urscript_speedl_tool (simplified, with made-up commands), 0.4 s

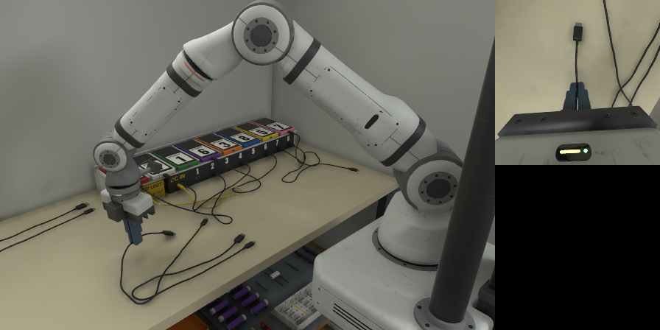R -252 550 778, 5 100 7, 84 0 -54, 2. Base. Camera 600, 0 43 90, 100 0 0

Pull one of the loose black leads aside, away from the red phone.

speedl(in_tool([-0.041, -0.011, 0.051, -0.01, 0.00, 0.02]), a=5)
rq_move(255)
set_base([0.000, 0.000, 0.000])
